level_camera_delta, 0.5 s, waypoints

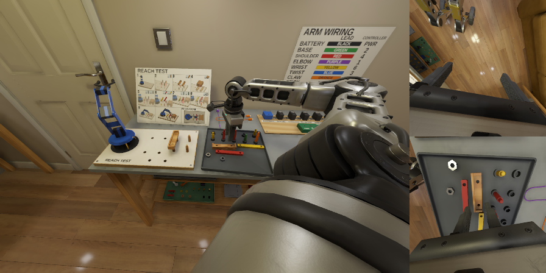R 105 375 458, 0 100 0, -15 0 99, 32. L -364 111 -199, 0 100 0, -67 0 -75, 110. Base. Head -48 40. Camera 454, 0 64 77, 100 0 0

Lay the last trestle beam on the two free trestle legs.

R510529499500521499500 L500500500 B500500500
